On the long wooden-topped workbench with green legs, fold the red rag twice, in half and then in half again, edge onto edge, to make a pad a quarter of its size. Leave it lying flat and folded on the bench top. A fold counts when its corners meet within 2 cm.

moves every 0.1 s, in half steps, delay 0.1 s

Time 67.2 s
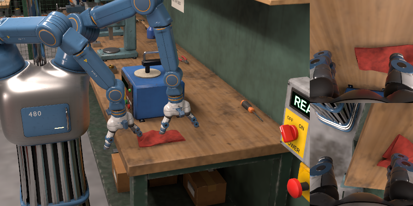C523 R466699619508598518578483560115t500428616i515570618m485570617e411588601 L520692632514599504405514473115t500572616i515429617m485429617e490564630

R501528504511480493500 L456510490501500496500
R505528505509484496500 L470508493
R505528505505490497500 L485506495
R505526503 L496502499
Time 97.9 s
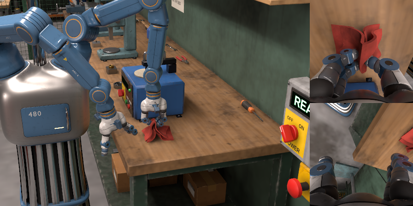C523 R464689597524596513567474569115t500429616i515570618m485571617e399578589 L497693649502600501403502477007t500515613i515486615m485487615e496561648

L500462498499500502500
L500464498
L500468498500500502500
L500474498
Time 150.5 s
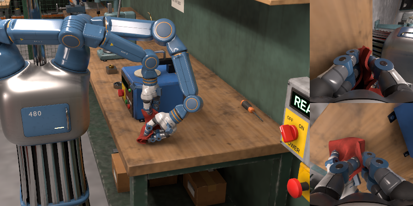C523 R495681649504600507544492590000t500487618i515508620m483507619e423596633 L494700630422563500438422493001t500513618i513489621m483490620e507602663

R503520503504502499500 L499504506492506502500
R503516503503502497500 L499502506496504501500
L499500502498502500500
R498502500500500500500
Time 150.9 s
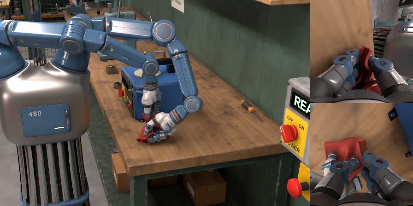C523 R495685650505599509545489588000t500487618i515508620m483507619e423599633 L494701631421562500438421500001t500513618i513489621m483490620e507603664

hold
hold
hold
Re499508494
Re499514486
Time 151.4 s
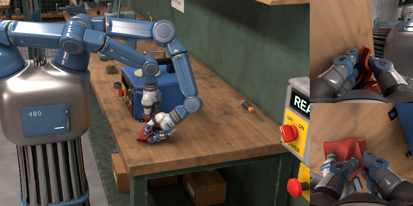C523 R495685650505599509545490589000t500487618i515508620m483507619e423600633 L494701631421562500438421500001t500513618i513489621m483490620e507603664

Re498518482
Re497520478
R500502502 L499500496
R502504500502498500500 L496500491500498500500e500506508
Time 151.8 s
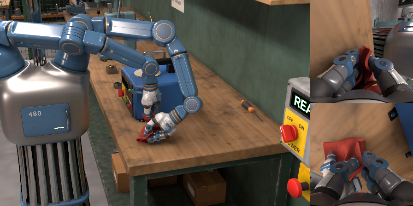C523 R495685650505599509545489589000t500487618i515508620m483507619e422602630 L494701631421562500438421500001t500513618i513489621m483490620e507604664

R501510504504494499500 L490500484500494500500e500504508
R499516506503494497500 L487500480500492500500e500500500
R500518508503492497500 L489498478500490500500e501496494
R499520504504492499500 L489498480500490500500e500496500
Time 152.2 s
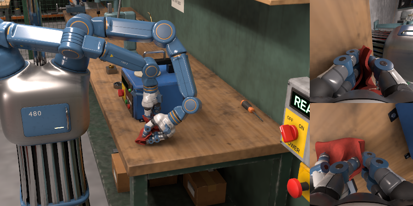C523 R495688651506599512541487590000t500487618i515508620m483507619e422605630 L492701627421562497439421497001t500513618i513489621m483490620e507604664

R499520506504494499500 L490500484500492500500
R500520508503496497500 L493500487500494500500
R498522509505496497500 L493500489
R501520504 L493498489498498500500
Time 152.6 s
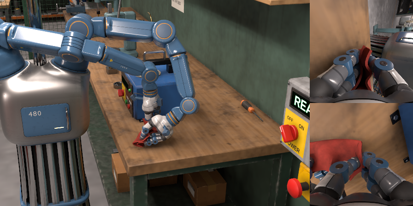C523 R495692652506599515537484591000t500487618i515508620m483507619e422609631 L490701624422562493439421493001t500513618i513489621m483490620e507604664

R501522504504498499500 L496498491
R499524506504498499500 L497500495500498500500
R499520506503498497500 L497500497
R499514506 L497498497500498500500
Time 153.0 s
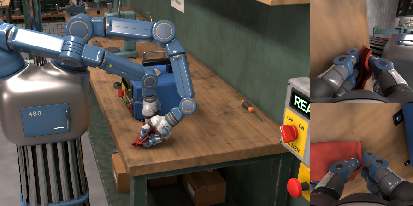C523 R495697653507598518536481591000t500487617i515508620m483507619e421614632 L489701622422561492439421493001t500513618i513489621m483490620e507604664

R500506502502500500500
L500500500
R500502502
hold
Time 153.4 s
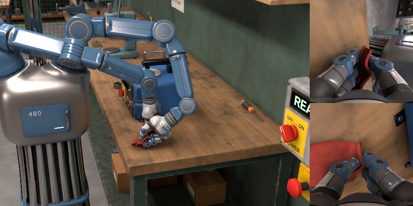C523 R495698653507598519535480591000t500487617i515508620m483508619e421615633 L489701622422561491439421493001t500513618i514489621m483490620e507604664

hold
Lt500489493
Lt500505500
hold
Lt500505500
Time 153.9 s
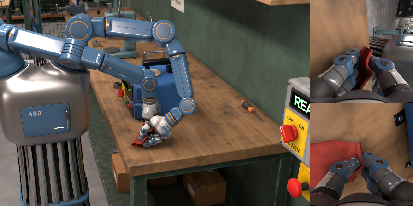C523 R495699653507598519535480591000t500487617i515508620m483508619e421615633 L489701622422561491439421493003t500518618i514492620m483493619e507604664

Lt500505500
Lt500505499
Lt500505499
Lt500505499
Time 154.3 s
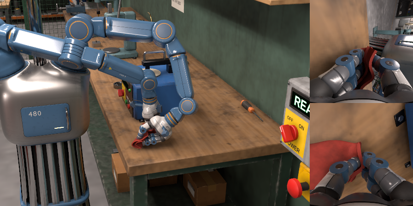C523 R495699653507598519535480591000t500487617i515508620m483508620e421615633 L489701622422561491439421493004t500524618i515498617m483498617e507604664

Lt500505499
Lt500505498
Lt500505499
Lt500505499
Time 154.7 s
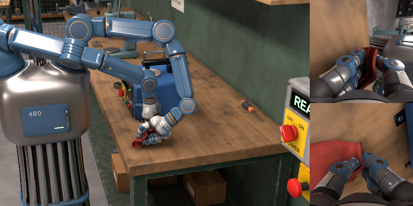C523 R495699653507598519535480591000t500488617i515508620m483508620e421615633 L489701622422561491439421493007t500530617i515500615m484499616e507604664

hold
L502500500
L514500497
L527498494
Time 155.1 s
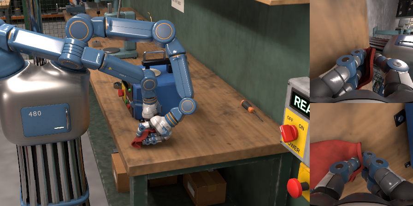C523 R495699653507598519535480591000t500488617i515508620m483508620e421615633 L490701622422561491439421493010t500533616i515501615m485500616e507604663

L541498490
L551498488
L553494489503498495500
L549490490508494492500
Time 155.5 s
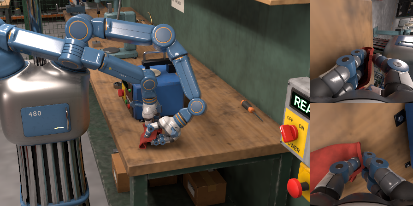C523 R495699653507598519535480591000t500488617i515508620m483508619e421615633 L500700619422562491438422491010t500533616i515501615m485500615e507607660

L543486492515488486500
L538484495520484481500
L534480496522484478500
L530478495522484478500
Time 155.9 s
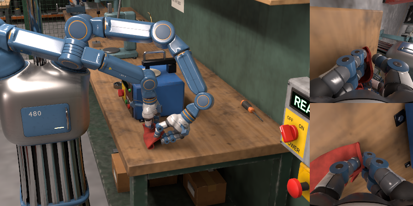C523 R495699653507598519535480591000t500488617i515508620m483508619e421615633 L509697618432573493431433475010t500533616i515501615m485501615e507600657

L526478498522484478500
L520478499522482480500
L512480499522482480500
L506482501523482482500
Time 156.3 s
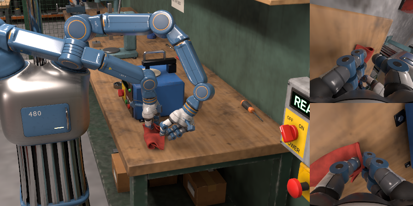C523 R495699653507598519535480591000t500488617i515508620m483508619e421615633 L514692618446584498426452453010t500533616i515501615m485501615e506589654

L505484503523482484500e489458488
L505484503523482484500
L502484501523480484500
L502484501523480484500
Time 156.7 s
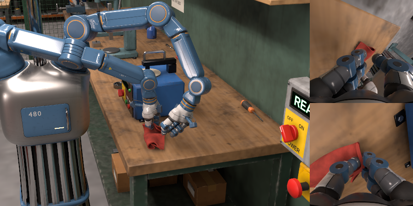C523 R495699653507598519535480591000t500488617i515508620m483508619e421615633 L515689618455589505429468437010t500533616i515501615m485501615e503581650

L500486502523480484500
L501488504523480484500
L499488506523480484500
L499488506522482487500
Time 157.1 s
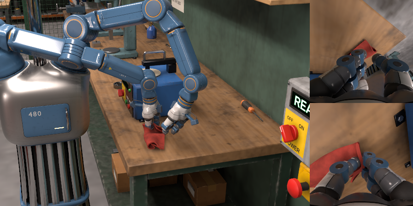C523 R495699653507598519535480591000t500488617i515508620m483508619e421615633 L515686619464592515438489423010t500533616i515501615m485501615e500574643

L499490504518486490500
L499492504512490491500
hold
L498500500502498500500
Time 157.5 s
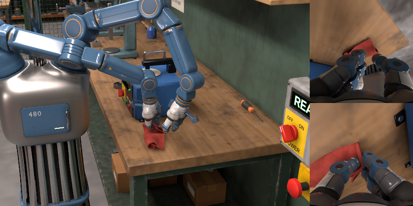C523 R495699653507598519535479591000t500488617i515508620m483508619e421615633 L515684619469593521444500417010t500533616i515501615m485501615e498572640

L500500500
hold
Rt500503498i501504502m502504502
Rt500495500
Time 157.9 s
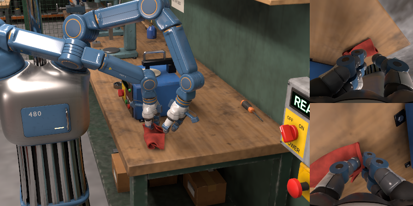C523 R495699653507598519535479591000t500487617i515509620m483508620e421615633 L515684619469593521444500417010t500533616i515501615m485501615e498572639

Ri500504502m502505502
Rt500495500i500505502m501505502
Rt500497499
Ri500505501m500505501
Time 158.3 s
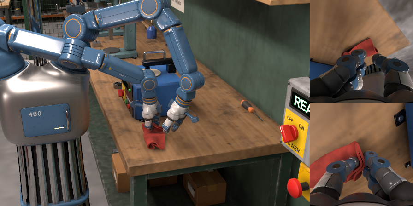C523 R495699653507598519535479591008t500482617i515514622m485513622e421615633 L515684619469593521444500417010t500533616i515501615m485501615e498572639

Ri500505501m500505501
Rt500500499i500505501
Rm500505501
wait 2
R499496502502500500500 Lt500489500i500493503m500493503
R499492506504500499500 Lt500494500i500478503m500478503
R501486506507500496500 Lt500501500i500470503m500468503
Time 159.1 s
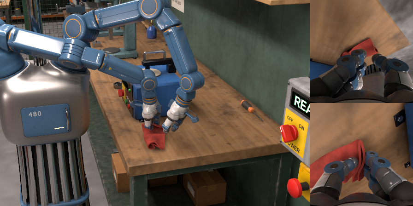C523 R495698654508598520535479591010t500482616i515515622m485514622e421614632 L515684619468593521444500417008t500530616i515499616m485500616e498572639

R499478504509500496500i500505501 Lt500510499i500467501m500467502
R496468501511504495500 L500500502500498498500t500516499i500471501m500467501
R491462496513508495500e490462439 L503498503497496497500t500518500i500476500m500476500
R478454485515512492500m500505501 L510494508497494497500t500514500i500482500m500483499
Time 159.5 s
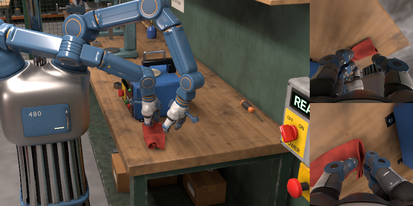C523 R495693654511596527536471589010t500482616i515516622m485514622e420607622 L515684620469593520445500417047t500538616i515469618m485467619e498571640

R463450476517516492500 L517492510497492495500i500487499m500489499
R455458466519518491500i500505501 L513494511496490491500
R453472458519518491500 L505494511495486489500
R452482444518516490500 L497494515495484489500
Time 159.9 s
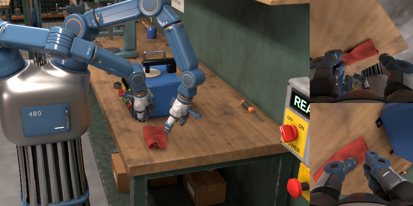C523 R487684648522590537544457579011t500482616i515516623m485515622e412595601 L518683622473595516451500413072t500549616i515454617m485454618e497568643

R450488430518514490500 L492492520495482487500
R456492420516514490500i500505501m500505501 L489494523494482483500
R466494420516514490500 L487496524494482483500
R483498428514512490500 L486498526497482486500
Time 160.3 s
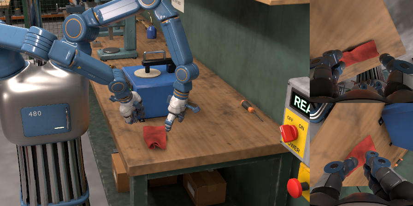C523 R477681632533583545549444567011t500482616i515517623m485515622e396595582 L516682626482598509463502407074t500549616i515453617m485453618e495561646

R500500438512510491500 L484498526497482488500
R510506448509508494500 L479500525497482488500
R514508454507506494500i500505501 L473504525500482490500
R512512456507506494500m500505501 L465504525500482492500
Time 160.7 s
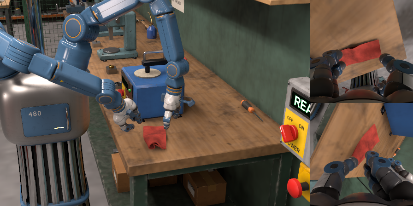C523 R477682619541577549550436559012t500482616i515517623m485516622e388604576 L512682632490599505477502403074t500549616i515453617m485453618e492556646

R512516456507506494500 L458506524500482492500
R515520459505506495500 L454508523500480490500
R516524463505506495500i500505501 L452510524500482490500
R514520472505506495500 L460508522501486494500
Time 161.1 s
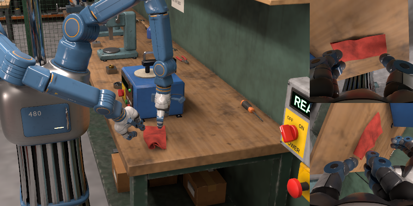C523 R481686610547573550549431553012t500482616i515517623m485516623e386613576 L502684637497600503491503400074t500549616i515453617m485453618e489554642

R509516479m500505501 L471506515501490496500
R506508490 L483504508500494498500
Ri500505501
hold
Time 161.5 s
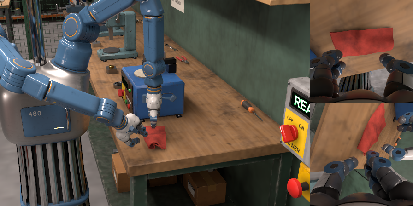C523 R482689606549571551549429551013t500482616i515518623m485517623e386617576 L497685639499600503498503400074t500549616i515453617m485453618e488554640

Rm500505501
Ri500505501 L500500500t500503500i500497500m500497500
L502508501500498500500t500506500i500494500m500493500
L505518503500496500500
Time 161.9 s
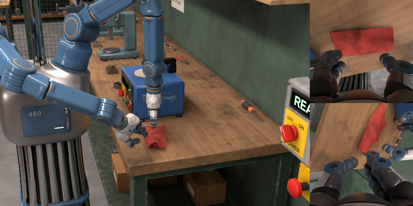C523 R482689606549571551549430551013t500482616i515519623m485517623e386617576 L497686639499600503499503400077t500551616i515451617m485451618e489554640

Ri500505501m500505501 L507530504500494500500
L510538506500492500500
Ri500505501 L509542504500492498500
Ri500505501 L507542503498492499500
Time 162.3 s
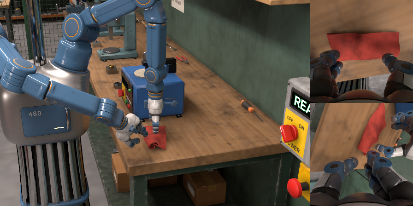C523 R482689606549571551549430551014t500482616i515520624m485518623e386617576 L499694640499600503504503400085t500555616i515447617m485447618e493562638

Ri500505501m500505501 L502542501498494500500
Ri500505501 L500540502500496500500
Ri500505501 L499534502
Ri500505501m500505501 L500524500
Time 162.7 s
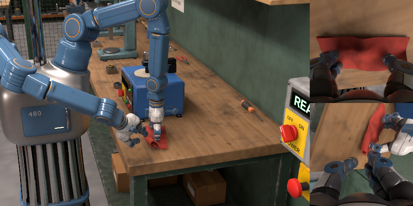C523 R482689606549571551549430551015t500482616i515522624m485518623e386617576 L499702641499600503507503400086t500555616i515447617m485446618e497571638

Ri500505501 L500512500
Ri500505501
Ri500505501m500505501 Li501499500
Ri500505500
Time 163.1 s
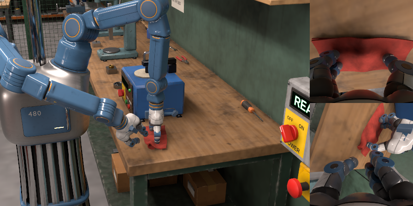C523 R482689606549571551549430551018t500482616i515527625m485519623e386617576 L499703641500600502507502400086t500555616i515447617m485446618e497572638

Ri500505500 Lt500497500i501503500m500502500
Ri500505500m500505501 Lt500492500i500509500m500508500
Lt500488500i500512500m500511500
Rm500505501 L500506502504500501500t500487500i500513500m500511500
Rm500505501 Lt500487500i500512500m500512500
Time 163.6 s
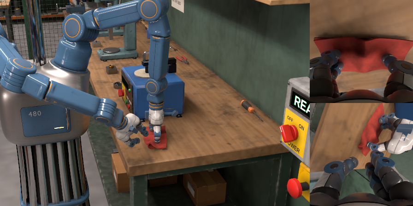C523 R482689606549571551549430551020t500482616i515528625m485520624e386617576 L500703640500600502507502400075t500550616i515453617m485452618e497571638

Rm500505501 Lt500489500i500505500m500510500
Ri500505500m500505501 L499506504504500501500t500495500i500505500m500505500
Rm500505501 L499506504506500501500t500495500m500505500
Rm500505501 Lt500497500m500503499
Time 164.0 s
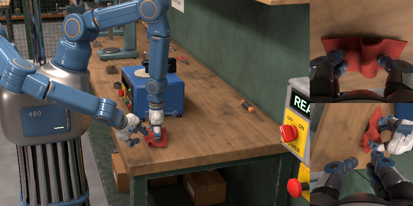C523 R482689606549571551549430551021t500482616i515529625m485523624e386617576 L500703640499600503507503400059t500542616i515461617m485460618e496571637

Rm500505501 Lt500491499i500507499m500507499
Rm500505500 L499506502504500501500t500485497i500511497m500512497
Ri500505500m500505500 Lt500485496i500511497
Rm500505500 L499506504506500501500t500489498i500508498
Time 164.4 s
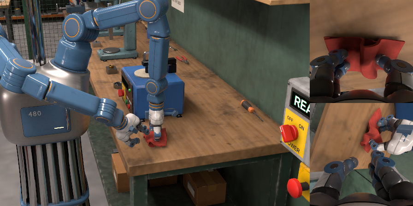C523 R482689606549571551549430551024t500482616i515529625m485528625e386617576 L500703640499600504507504400044t500534614i515468616m485468616e496572636

Lt500496500i500504500m500504500
Lt500500502m500501501
Ri500505500 Lt500503502i500500501
L500504502t500503502i500499501m500499501
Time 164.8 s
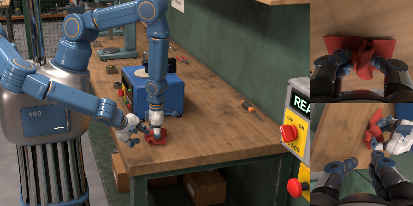C523 R482689606549571551549430551024t500482616i515530625m485528625e386617576 L500703640499600506507506400033t500528613i515473615m485473616e496572635

R500500500 Lt500503502i500499501
Rm500505500 L499504504t500503502i500499501m500499501
Ri500505500 L499504506t500504502m500499501
L498504511
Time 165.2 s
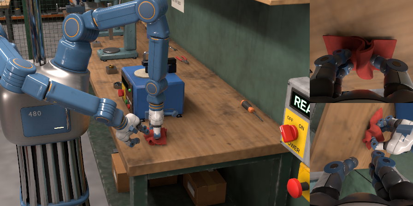C523 R482689606549571551549430551025t500482616i515530625m485529625e386617576 L499703641499600506507506400035t500529614i515472616m485472617e496572635

L499506515
L500506516m500499500
Ri500505500m500505500 L498506517
L498506517i500499501
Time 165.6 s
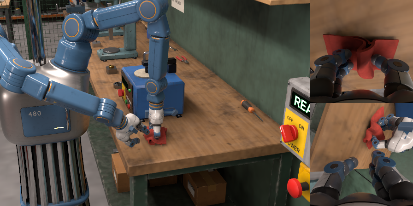C523 R482689606549571551549430551025t500482616i515531625m485529625e386617576 L499703643500600505507505400038t500532615i515471617m485471617e497572637

L498506517
Ri500505500 L499506515
Rm500505500 L499506513
hold
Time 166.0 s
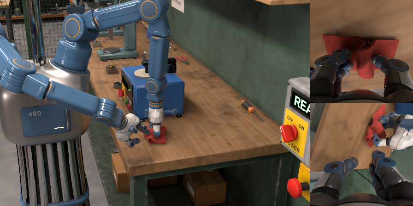C523 R482689606549571551549430551026t500482616i515531625m485529625e386617576 L499703645500600505507505400038t500532615i515471617m485471617e497571638

Ri500505500
hold
Rm500505500
Ri500505500 Lt500499501i500501500m500501500
L499506506t500495499i500504498m500504499
L498506509t500490497i500509497m500509497
Ri500505500m500505500 L498508509t500486495i500511496m500511496
L500506508i500510496m500510496
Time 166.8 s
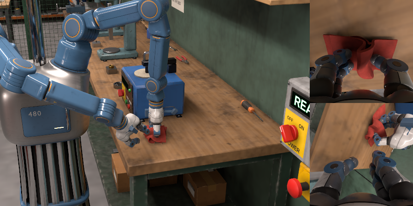C523 R482689606549571551549430551026t500482616i515532626m485530625e386617576 L499703646500600505507505400029t500526613i515475616m485475616e497572639

L500504508t500491497i500508497m500508497
Ri500505500 Lt500495499m500506499
Rm500505500 L499502504t500498500i500503500m500504500
L499502504t500499501m500502500
